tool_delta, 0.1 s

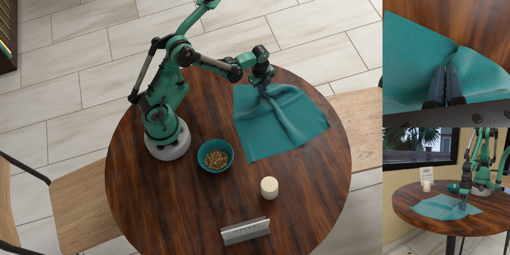R 39 1095 771, 0 100 1, 86 0 50, 3. Camera 1866, -15 85 51, 98 17 0

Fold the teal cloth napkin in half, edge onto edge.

R500500499500500500521
